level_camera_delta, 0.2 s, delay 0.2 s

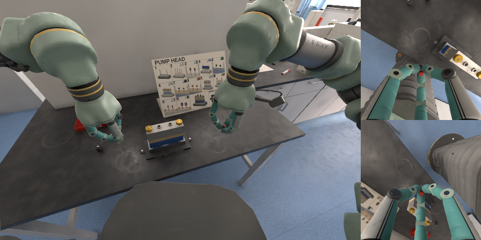R 132 292 264, 1 100 -1, -78 0 -62, 5, tips 0 -9 146, 10 6 146, -9 5 146. L -192 307 236, 0 100 0, 17 0 99, 5, tips 0 11 146, 9 -5 146, -9 -5 146. Base. Head 3 45. Camera 1334, 0 71 70, 100 0 0

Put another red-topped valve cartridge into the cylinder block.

R386527553501489501495t500508497i489495494m511493493 L500500499500500500495t499491496i492505495m510508493 B500500500
